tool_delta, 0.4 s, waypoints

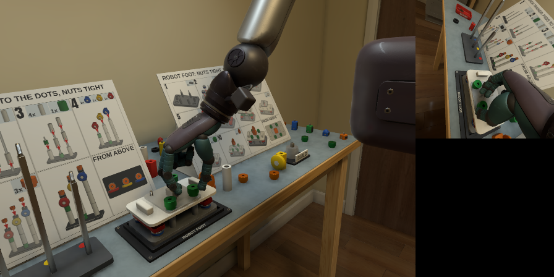R -48 244 467, 0 100 -1, -99 0 -11, 29, tips 15 25 124, 24 69 125, 7 68 125, -10 40 66, -21 39 60. Base. Camera 329, -2 31 95, 100 6 0

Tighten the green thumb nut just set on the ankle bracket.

R491493500501499382500t500500499i500500500m500500500l500500500 B500500500
